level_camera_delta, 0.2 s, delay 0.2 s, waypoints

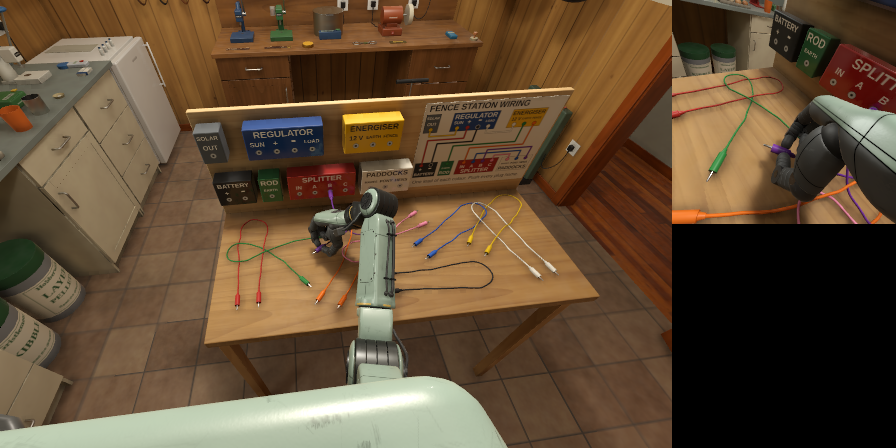R -43 702 533, -22 95 -21, -62 2 78, 1, tips 22 40 128, 25 67 131, 8 53 81, -13 50 72. Base. Head 83 48. Camera 742, 0 74 67, 100 0 0

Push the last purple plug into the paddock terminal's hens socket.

R517491498499513498499t501504499i501496498m500500497r500501497 B500500500
